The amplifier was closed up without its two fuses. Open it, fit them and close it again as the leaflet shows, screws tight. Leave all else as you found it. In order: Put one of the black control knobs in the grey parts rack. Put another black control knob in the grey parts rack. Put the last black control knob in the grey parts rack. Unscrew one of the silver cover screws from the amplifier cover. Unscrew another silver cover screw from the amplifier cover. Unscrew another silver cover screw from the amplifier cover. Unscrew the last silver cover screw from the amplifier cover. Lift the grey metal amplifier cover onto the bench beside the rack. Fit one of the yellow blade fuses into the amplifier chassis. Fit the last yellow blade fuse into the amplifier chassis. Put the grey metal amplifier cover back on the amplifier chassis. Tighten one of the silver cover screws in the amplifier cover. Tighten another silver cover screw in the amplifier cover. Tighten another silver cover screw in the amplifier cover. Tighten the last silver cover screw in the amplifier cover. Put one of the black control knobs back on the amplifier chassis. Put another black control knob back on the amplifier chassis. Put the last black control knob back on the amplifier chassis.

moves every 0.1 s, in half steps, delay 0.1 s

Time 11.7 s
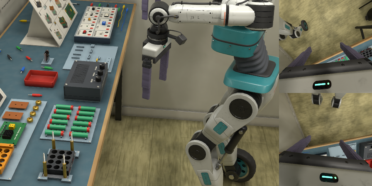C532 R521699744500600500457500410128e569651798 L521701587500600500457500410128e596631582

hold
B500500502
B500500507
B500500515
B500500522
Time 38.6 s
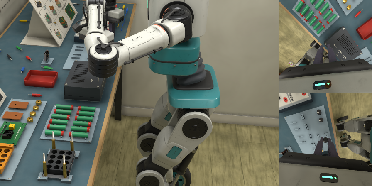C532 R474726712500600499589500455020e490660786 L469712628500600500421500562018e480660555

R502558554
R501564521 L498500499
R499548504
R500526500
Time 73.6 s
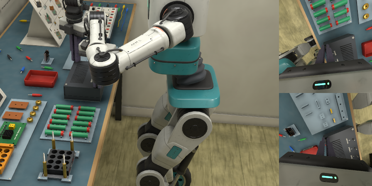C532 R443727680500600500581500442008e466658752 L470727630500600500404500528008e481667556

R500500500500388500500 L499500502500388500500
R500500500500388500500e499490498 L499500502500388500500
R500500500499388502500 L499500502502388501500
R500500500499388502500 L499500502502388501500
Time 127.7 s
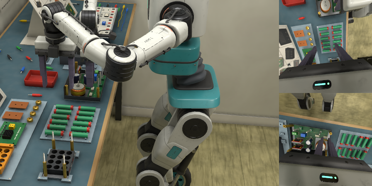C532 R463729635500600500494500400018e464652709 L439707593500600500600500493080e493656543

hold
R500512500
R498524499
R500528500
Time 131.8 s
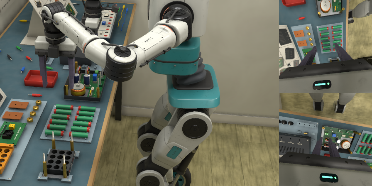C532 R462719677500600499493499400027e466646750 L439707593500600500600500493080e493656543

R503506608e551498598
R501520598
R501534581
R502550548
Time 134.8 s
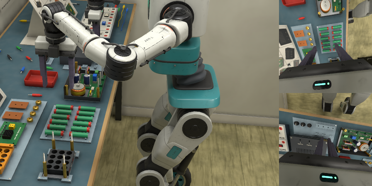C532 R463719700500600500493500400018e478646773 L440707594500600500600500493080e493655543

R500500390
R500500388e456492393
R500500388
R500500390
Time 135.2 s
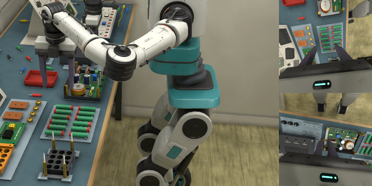C532 R463717677501600501493501400018e467644751 L439707593500600500600500493080e493655543

R500502390
R499504394
R499520417
R498540446
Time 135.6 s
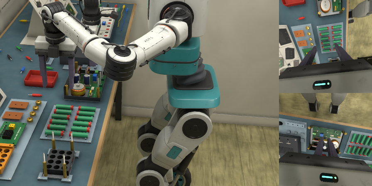C532 R464718653501600501493501400018e463645727 L439707593500600500600500493080e493655543

R498552477
R498550493e500518494
R498532499e499512502
Re500502500
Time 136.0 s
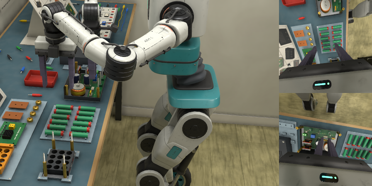C532 R464728646501600500493500400018e463650720 L439707594500600500600500493080e493655543

hold
hold
R500512500
R500524500
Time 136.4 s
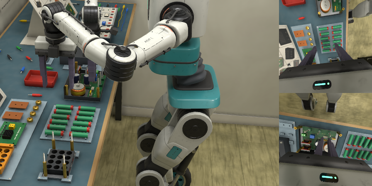C532 R463729646500600500493500400018e463650720 L439707593500600500600500493080e493655543

R500528500
R500526500
R500522500
R500520500
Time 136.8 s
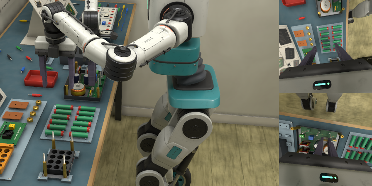C532 R463735646500600500493500400018e463653719 L439707593500600500600500493080e493655543

R500518500
R500518500
R501522502
R499526502
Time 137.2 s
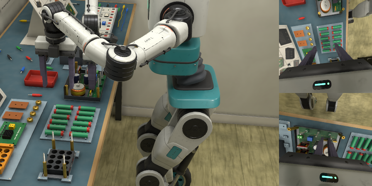C532 R463738646500600500493500400018e463655719 L440707594500600500600500493080e493655543

R500522500
hold
hold
R500508500
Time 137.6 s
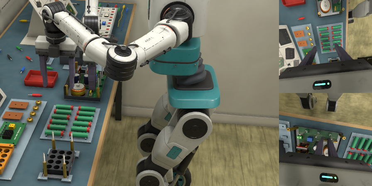C532 R463739646500600500493500400018e463656719 L440707594499600500600501493080e493655543

R500498500
R500496500
hold
hold
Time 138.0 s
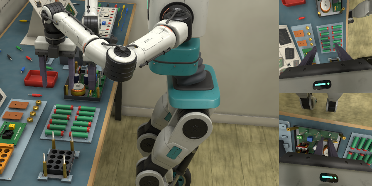C532 R463739646500600500493500400018e463656719 L439707593500600500600500493080e493656543

hold
R500496500500500500514
R500496500500500500509
hold
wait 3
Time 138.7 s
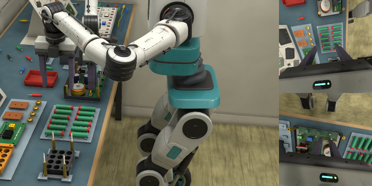C532 R463738646500600500493500400032e463656719 L439707593500600500600500493080e493655543

hold
hold
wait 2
R500498500
R500478500
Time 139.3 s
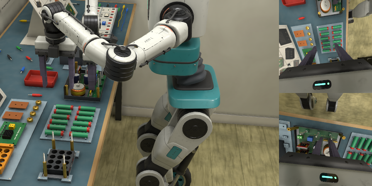C532 R463738646500600500493500400027e463656719 L439707593500600500600500493080e493655543

R500452500
R500430500
R500418506500498500500e501450511
R495428534500486500500
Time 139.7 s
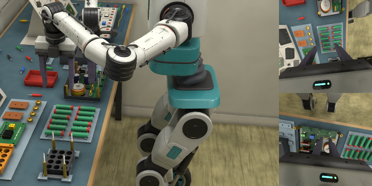C532 R463728646500600500493500400027e463651720 L439707593500600500600500493080e493655543

R489450565500472500500 L500502508
R484478593500462500500 L500506554
R480496606501456498500 L499508599
R480504615502454499500 L500508618
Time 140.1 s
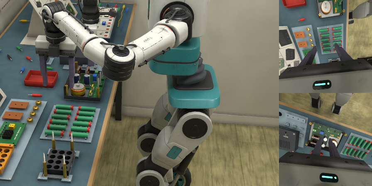C532 R461717659499600499512499401027e463644734 L439707598500600500600500493080e491656545

R480504615502454501500 L500510620e434500570
R481502613502454501500e537502603 L500510620
R481502613502452499500e544500594 L500508620
R481504613502452499500e552504594 L500510620
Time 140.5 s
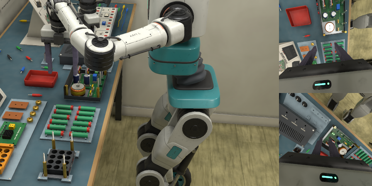C532 R457717681499600499542500409027e469646759 L439709621500600499600500493080e476656561

R481504613502454501500e558506587 L500510618
R481502613502454501500e562508580 L500508620502498501500
R481502613502452499500e562508570 L500510620
R479502612502452501500e563506560 L500510618
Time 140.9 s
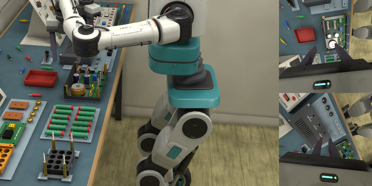C532 R452718706500600499572500430027e482647779 L439711648500600499600500493080e465656583

R478502614502454501500e564508554 L500510618
R480502615502454501500e564508548 L500510620
R481504613500452500500e558504538 L499514615
R480512606500454500500 L499530591
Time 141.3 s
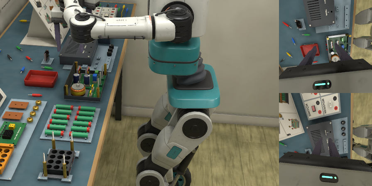C532 R447718735500600500593500464027e497649792 L439714678501600499600499494080e461656608

R483524595502460501500 L500550562
R490542561502474501500 L498564532
R495554526502488501500 L497564510
R498538508 L498538499
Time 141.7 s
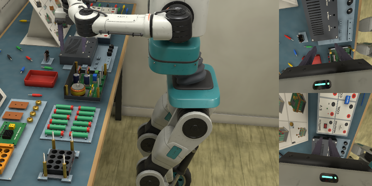C532 R444724755501600499600499492027e506651797 L439724693500600499600500494080e463660623

R500512500 L499512498
hold
hold
R499514496500500500540 L501520502
